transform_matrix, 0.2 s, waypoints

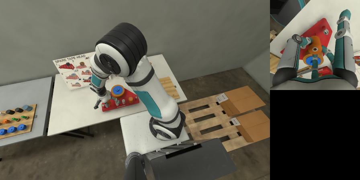R 369 303 1010, -1 -1 -100, 100 -1 -1, 33, tips 0 -25 146, 95 -31 143, 14 19 147, -14 19 146, -90 -29 145. Base. Head -15 61. Camera 5 172 1776, 47 -13 -87, -26 -97 0
matrix: 0.006 1.000 -0.006 0.369 1.000 -0.006 -0.006 0.303 -0.006 -0.006 -1.000 1.010; gripper: 0.033; thumb: 0.000 -0.025 0.146; index: 0.095 -0.031 0.143; middle: 0.014 0.019 0.147; ring: -0.014 0.019 0.146; little: -0.090 -0.029 0.145
base: 0.000 0.000 0.000
head: -0.262 1.063

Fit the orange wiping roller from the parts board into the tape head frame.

matrix: 0.005 1.000 -0.005 0.369 1.000 -0.005 -0.005 0.302 -0.005 -0.005 -1.000 0.999; gripper: 0.018; thumb: 0.000 -0.006 0.136; index: 0.100 -0.032 0.140; middle: 0.006 0.002 0.138; ring: -0.007 0.006 0.139; little: -0.089 -0.029 0.145
